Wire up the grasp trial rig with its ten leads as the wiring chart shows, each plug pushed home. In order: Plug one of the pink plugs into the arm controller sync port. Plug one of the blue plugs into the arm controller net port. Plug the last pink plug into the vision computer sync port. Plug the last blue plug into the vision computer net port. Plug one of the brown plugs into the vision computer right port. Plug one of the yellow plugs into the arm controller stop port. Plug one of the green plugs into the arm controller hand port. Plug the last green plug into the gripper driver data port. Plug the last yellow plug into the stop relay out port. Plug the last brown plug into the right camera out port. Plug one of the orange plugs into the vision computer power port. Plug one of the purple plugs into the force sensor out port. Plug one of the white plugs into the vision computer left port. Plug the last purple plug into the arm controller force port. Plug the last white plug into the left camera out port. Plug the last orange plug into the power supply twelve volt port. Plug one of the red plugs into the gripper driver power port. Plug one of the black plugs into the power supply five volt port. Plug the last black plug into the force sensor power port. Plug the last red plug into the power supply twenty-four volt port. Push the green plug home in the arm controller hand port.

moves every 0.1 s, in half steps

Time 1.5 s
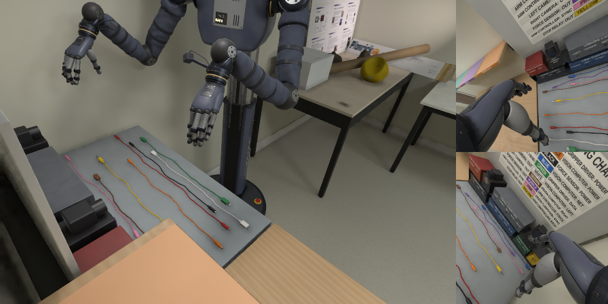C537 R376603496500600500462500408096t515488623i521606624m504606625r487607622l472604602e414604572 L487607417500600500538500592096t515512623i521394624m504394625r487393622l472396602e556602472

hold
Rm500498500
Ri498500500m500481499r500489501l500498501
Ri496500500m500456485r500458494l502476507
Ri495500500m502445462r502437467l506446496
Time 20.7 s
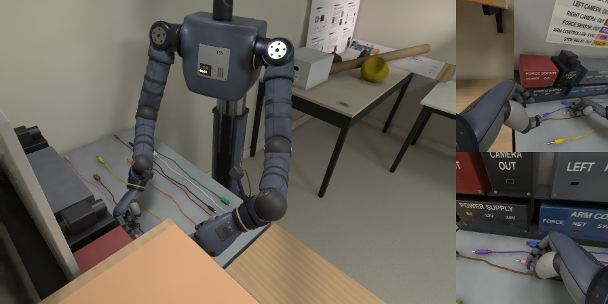C537 R433694394535581454421500439000t516542623i517552624m506543570r490540562l479540555e421650511 L485648359446571545563500577017t515476625i515431625m506457574r490460566l479461560e548631430

Ri503482491m500500497r500500497l500500498
Rt501519492i503481491m500500497r500500497l500500498
Rt501519491i502480489m500500497r500501498l500501498
Rt502520491i503478489m500500497
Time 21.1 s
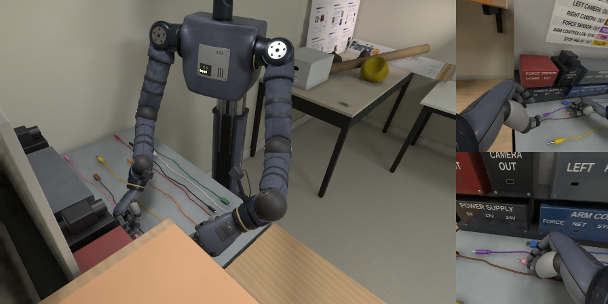C537 R433694394535581454421500439000t516542623i517552624m506544566r490541559l479540553e421650511 L485648359446571545563500577017t515476625i515431625m506457574r490460566l479461560e548631430

Rt502521490i504477488m500501498r499501499l500501499
Rt502519491i503480489
Rt500508496i501491495m500500502r500500502l500500502
R499506502504500501500t499494501i498506500m500500505r500499506l500499503
R499502502t499488502i498513502r500499506l501498506
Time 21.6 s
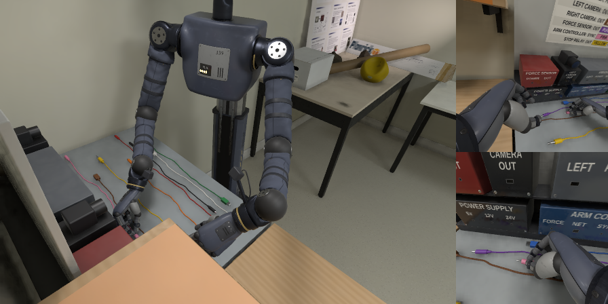C537 R432694394535582454421500439000t516542622i517552624m506544567r490541561l479541554e421650511 L485648359446571545563500577017t515476625i515431625m506457574r490460566l479461560e548631430

R499496502t499486502i498514502m500500503l500499505
R500488500502498501500t498487501m500500502r500500502l500499504
R500482500t499495500i499503500m500500502r500500502
R500480500t500500501m500500502
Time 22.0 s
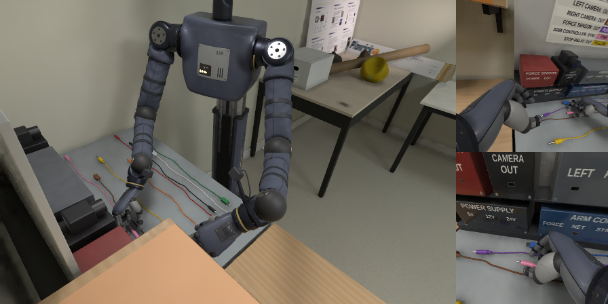C537 R432692394535583456421501438013t515527624i515566626m506544571r490540565l479539559e420649511 L485648359446571545563500577017t515476625i515431625m506457574r490460566l479461560e548631430

R500482500t501502500i500499500m500500502
R500486500m500500502
R500492500i500499500
R500496500m500500502
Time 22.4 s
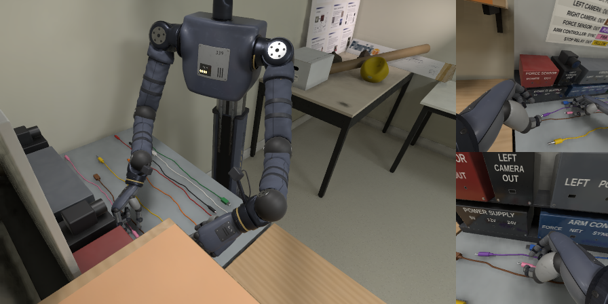C537 R432689394535583456421501439010t515529624i515565626m506544573r490540566l479539560e419649511 L485648359446571545563500577017t515476625i515431625m506457574r490460566l479461560e548631430

hold
hold
Ri500501500
Rt499492502i499511502
Rt499477503i499525502
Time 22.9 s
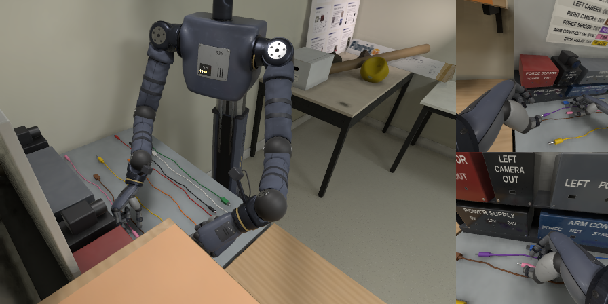C537 R432689394535583456421501439017t515525625i515571627m507544575r490540566l479539560e419649511 L485648359446571545563500577017t515476625i515431625m506457574r490460566l479461560e548631430

Rt500469501i499535499
Rt501468497i501529496
hold
Rt500489497i501507498
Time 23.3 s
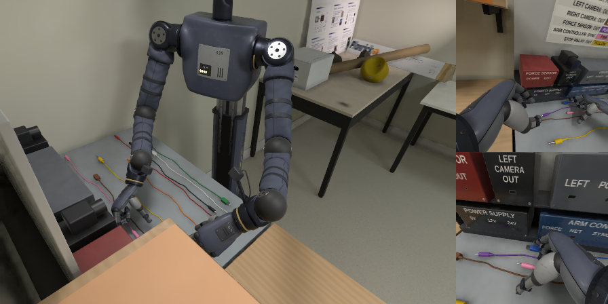C537 R432689394535583456421501438068t515490624i515603625m506544575r490540566l479539560e419649511 L485648359446571545563500577017t515476625i515431625m506457574r490460566l479461560e548631430

hold
hold
Rt500510501i500493501
Rt500516501i500489502
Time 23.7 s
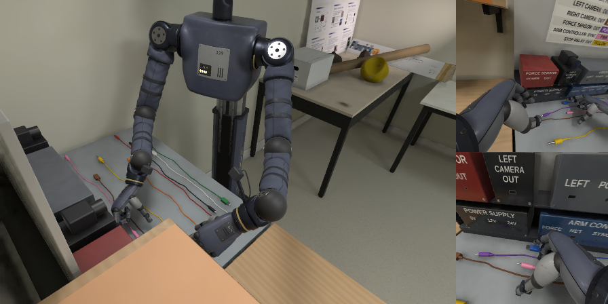C537 R432689394535583456421501438063t515494624i515601625m506544575r490540566l479539560e419649511 L485648359446571545563500577017t515476625i515431625m506457574r490460566l479461560e548631430

Rt500515499i500488501
Rt500511493i500488493
Rt500511486i500489490
Rt501510485i501488483
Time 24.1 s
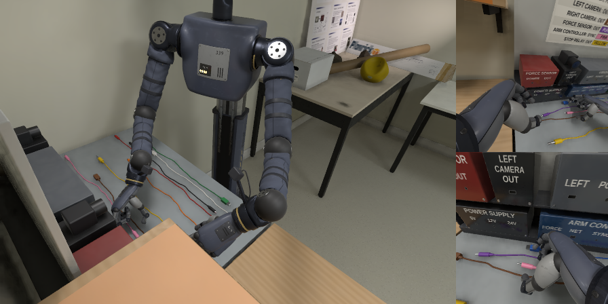C537 R432689394535583456421501438037t516512615i515584617m506544575r490540566l479539560e419649511 L485648359446571545563500577017t515476625i515431625m506457574r490460566l479461560e548631430

Rt501510489i501489488
Rt501512494i501490493
Rt501508497i501490498
Rt501509499i501495500
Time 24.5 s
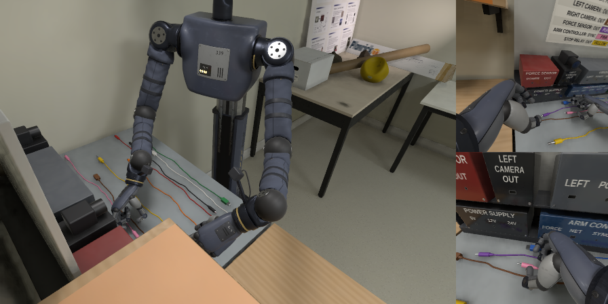C537 R432689394535583456421501438018t517524606i517570608m506544575r490540566l479539560e419649511 L485648359446571545563500577017t515476625i515431625m506457574r490460566l479461560e548631430

Ri501495500
Rt500500501i500499500
Rt500500499i501492498m500499498r500501498l500500499
Rt500500499i500497500m500499500r500501500l501500500
